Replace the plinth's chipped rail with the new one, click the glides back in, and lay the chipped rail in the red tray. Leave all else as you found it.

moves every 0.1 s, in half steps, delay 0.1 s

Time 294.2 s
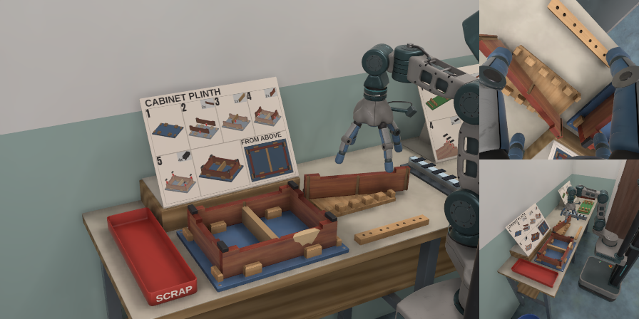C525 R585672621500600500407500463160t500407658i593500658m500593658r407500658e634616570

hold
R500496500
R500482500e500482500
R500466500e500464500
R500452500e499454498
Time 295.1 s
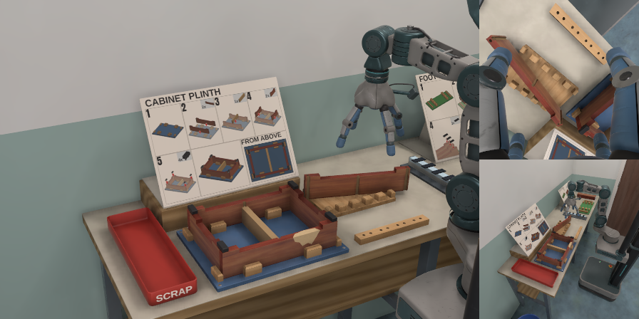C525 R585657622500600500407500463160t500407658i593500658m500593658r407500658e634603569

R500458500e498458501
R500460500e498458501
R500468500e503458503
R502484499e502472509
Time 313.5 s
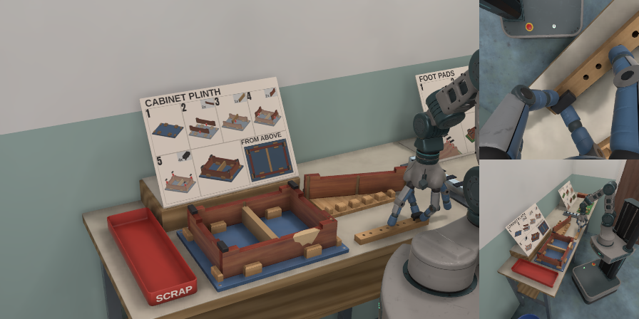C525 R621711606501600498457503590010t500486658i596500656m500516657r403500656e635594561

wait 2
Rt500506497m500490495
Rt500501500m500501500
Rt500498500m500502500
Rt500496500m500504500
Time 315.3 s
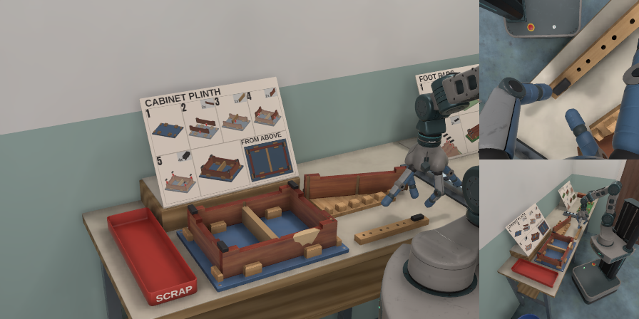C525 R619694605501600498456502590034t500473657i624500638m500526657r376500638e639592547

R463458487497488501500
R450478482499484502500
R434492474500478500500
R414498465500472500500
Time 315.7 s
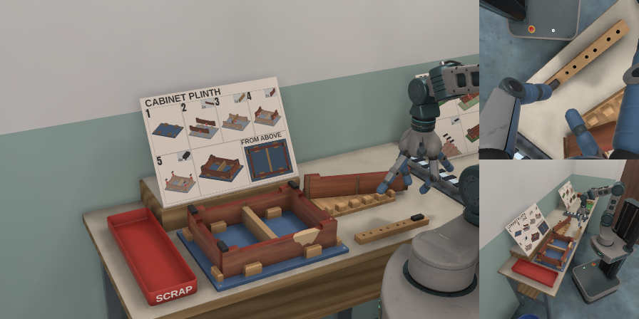C525 R613687603501600498449502586034t500473657i624500638m500526657r376500638e640592544

R396500459499466502500
R385502455499460502500
R378500451499458502500
R375500449499458502500
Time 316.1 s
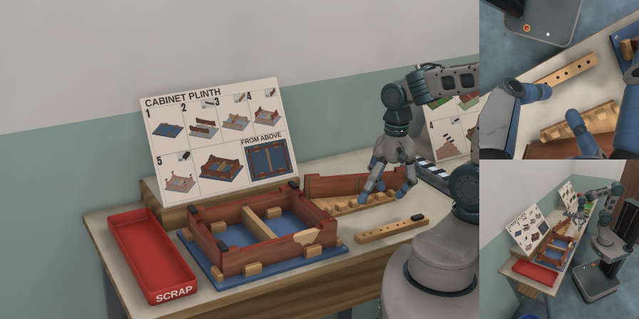C525 R589686593501600499427502569034t500473657i624500638m500526657r376500638e636592550

R374500446499458502500
R374500446499458502500
R373500448499458502500
R375500449499458502500
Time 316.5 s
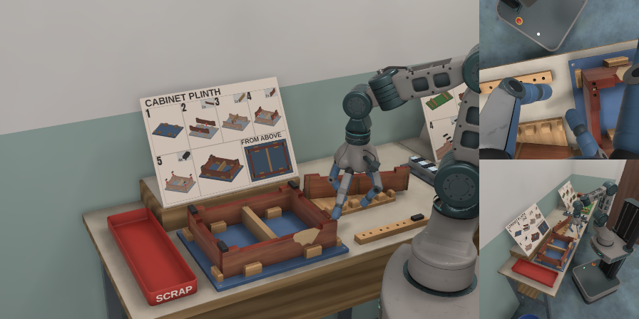C525 R566686582502600499412502547034t500473657i624500638m500526657r376500638e626592558

R376500447499458502500
R377500445501458503500
R376500447501458503500e395516505
R373500448501458503500
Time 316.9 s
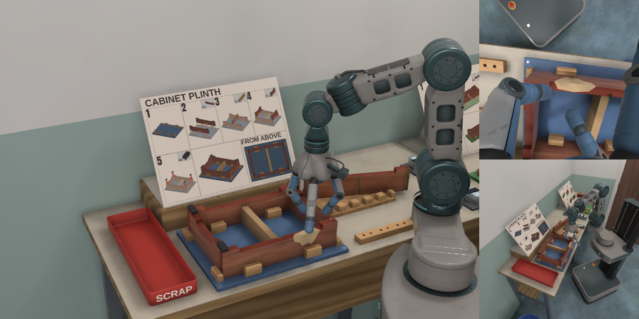C525 R536686569502600500401502514034t500473657i624500638m500526657r376500638e599594563

R376502450498458503500
R374502450498458503500
R382502453501462503500
R394500455501464503500
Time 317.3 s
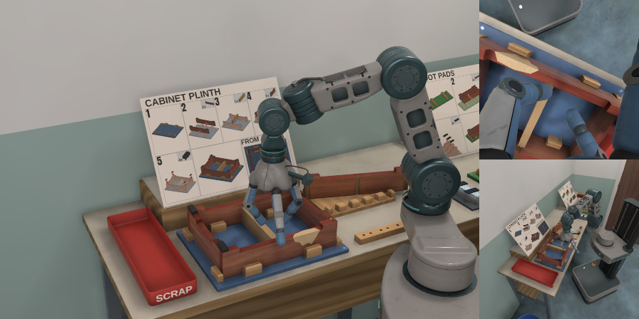C525 R510687558501600499401501483034t500473657i624500638m500526657r376500638e575599561

R408500464501468503500
R422500470501474503500
R439502478501480503500
R455502482501486503500
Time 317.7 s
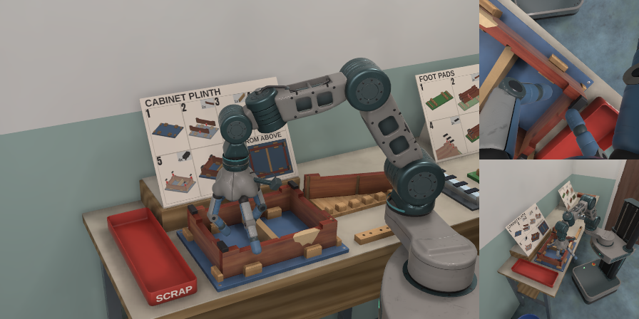C525 R492687550501600500407501462034t500473657i624500638m500526657r376500638e559603557

R469504489501490503500
R482508494
R494510499
R497510501
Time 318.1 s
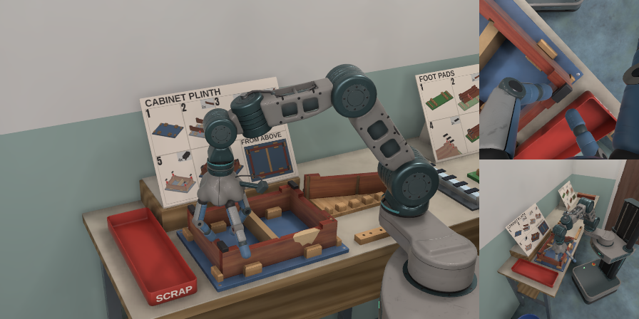C525 R486688548500600500410500457034t500473657i624500638m500526657r376500638e556605556

R500508500500500500500
hold
R500502500
hold
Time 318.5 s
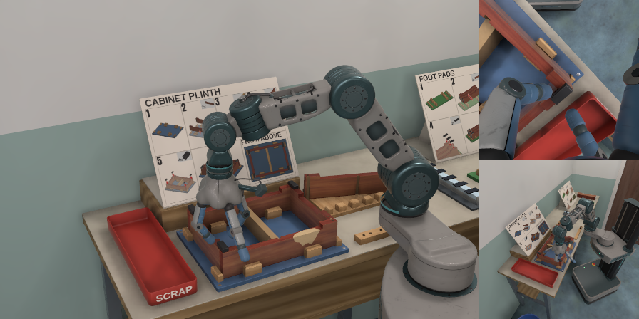C525 R486689548500600500410500457034t500473657i624500638m500526657r376500638e555605556

hold
R499512502
R501522503
R501524503
R499518502
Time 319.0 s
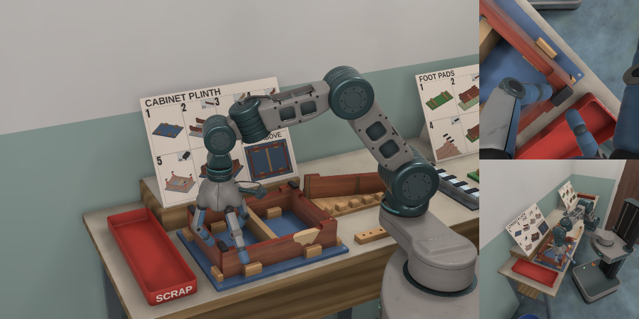C525 R486692548500600500410500457034t500473657i624500638m500526657r376500638e554606556

R499512502e499510502
R500508500
R502506501
R500504500
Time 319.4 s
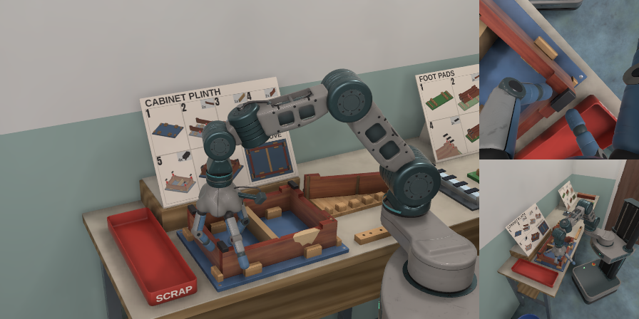C525 R486695548500600500410500457034t500473657i624500638m500526657r376500638e554607556

hold
hold
Rt500505500m500495500
hold
Rt500505500m500495500
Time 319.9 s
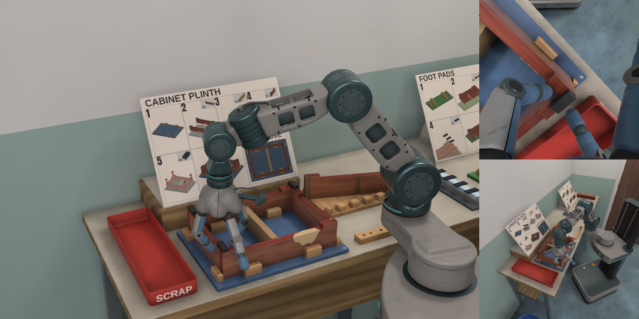C525 R486695548500600500410500457032t500475657i624500638m500525657r376500638e554607556

Rt500505500m500495500
Rt500505500m500495500
Rt500505500m500495500
Rt500505500m500495500
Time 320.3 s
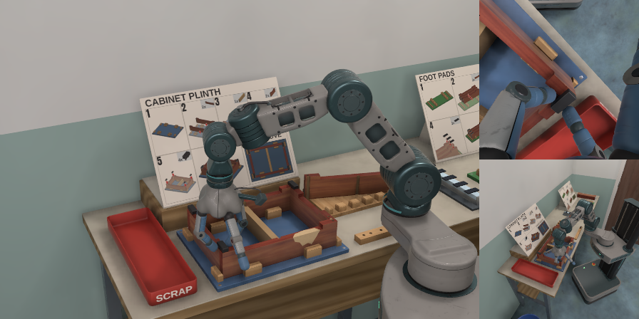C525 R486695548500600500410500457018t500481658i624500638m500519657r376500638e554607556

Rt500505500m500495500
Rt500505497m500493496
Rt500514491i497500502m500478486r505500504
Rt500522485i494500505m500466475r507500506
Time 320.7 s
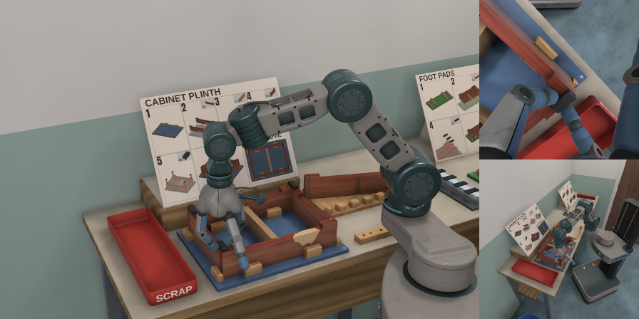C525 R486695548500600500410500457012t500485657i624500639m500516658r376500638e554607556

Rt500524484i493500506m500464473
Ri493500505r507500505
R502500501497500510500i493500505r507500505
R503498502492500521500i493500505r507500505
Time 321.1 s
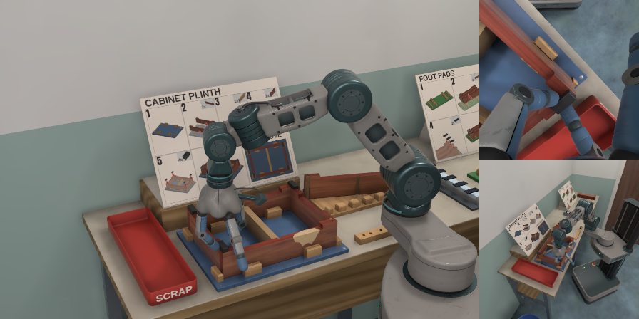C525 R486696548498600499410498457009t500487656i614500646m500515657r386500646e555607557

R506496501489500526500i493500505r507500505
R506496501486500527500t500522486i493500505m500464473r507500505
R504496500488500523500i493500504m500463472r507500504
R502494501490500520500t500521487i493500504r507500504
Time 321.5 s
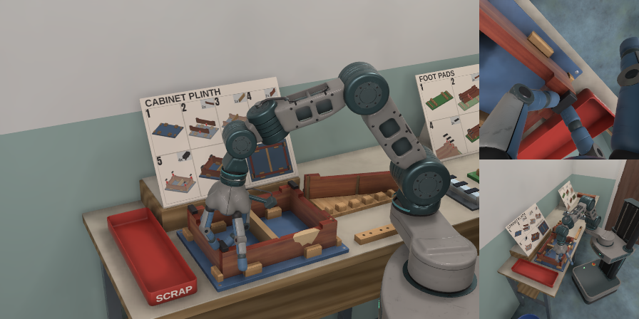C525 R486695548480598491412478458009t500487655i606500651m500515657r394500652e566604560

hold
Ri494500503r506500503
R500500500
R500500500
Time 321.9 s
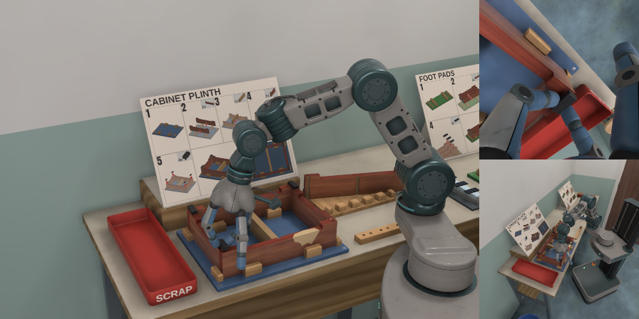C525 R487695549476596489413473458009t500487655i600500655m500515657r401500655e568603561

hold
R498500499502500492500
R495496497508500479500
R492492498513500470500t500520487i499500501m500462470r501500500
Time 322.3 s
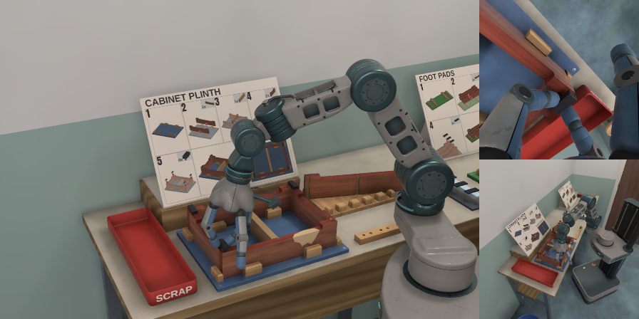C525 R486694548482598491412480458009t500487655i599500655m500515657r402500655e565604560

R492490498517500468500
R497488498514500473500
R499486497508500484500
R506488501504502493500
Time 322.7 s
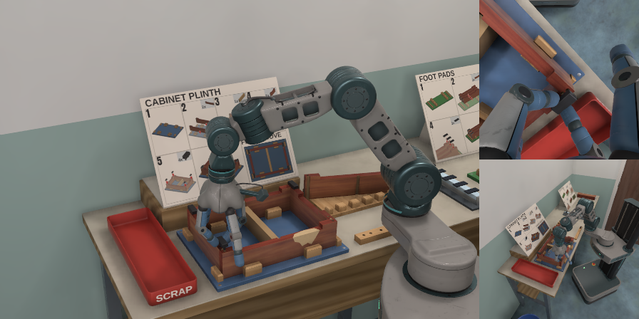C525 R486692548500600500410500456009t500487655i598500656m500515657r403500656e555606556

R515490506501506498500i501500499
R530492513500512500500
R547494519500518500500
R570496528500524500500t500520488i499500500
